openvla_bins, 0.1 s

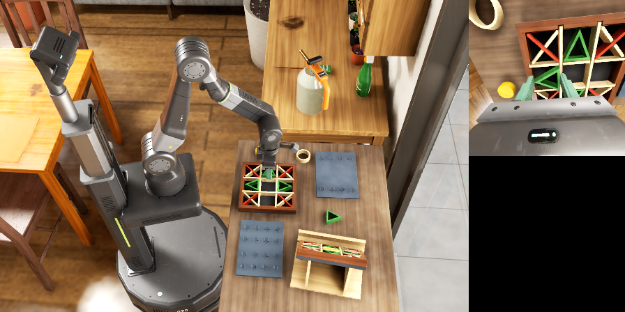R 128 49 1812, 5 60 80, -8 80 -60, 52. Base. Camera 2343, -6 -60 -79

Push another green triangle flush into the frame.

128 128 128 128 128 128 153 128 128 128
